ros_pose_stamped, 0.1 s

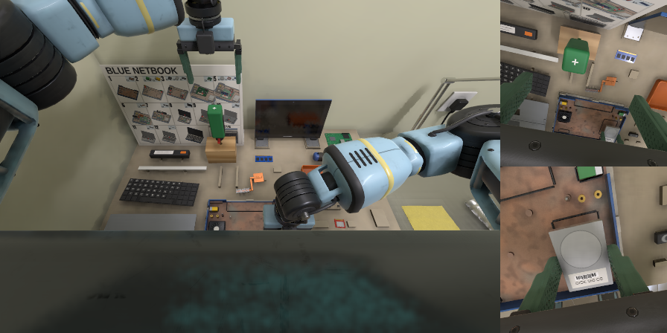R 276 -86 879, 0 0 -100, 0 -100 0, 53. L 579 90 1143, 0 0 -100, 0 -100 0, 110. Base. Head 0 54. Camera 107 1 1417, 58 0 -81, 0 -100 0
right_pose: {position: {x: 0.2758, y: -0.0863, z: 0.8789}, orientation: {x: 1.000, y: -0.002, z: -0.001, w: 0.001}}
right_gripper: {position: 0.0529}
left_pose: {position: {x: 0.5794, y: 0.0904, z: 1.1434}, orientation: {x: 1.000, y: 0.001, z: 0.000, w: 0.000}}
left_gripper: {position: 0.1100}
base: {forward: 0.0000, left: 0.0000, turn_left: 0.000}
head: {pan: -0.001, tilt: 0.949}

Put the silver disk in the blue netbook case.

right_pose: {position: {x: 0.2748, y: -0.0843, z: 0.8737}, orientation: {x: 1.000, y: -0.001, z: -0.001, w: -0.001}}
right_gripper: {position: 0.0435}
left_pose: {position: {x: 0.5791, y: 0.0897, z: 1.1429}, orientation: {x: 1.000, y: 0.001, z: 0.000, w: 0.000}}
head: {pan: -0.002, tilt: 0.949}
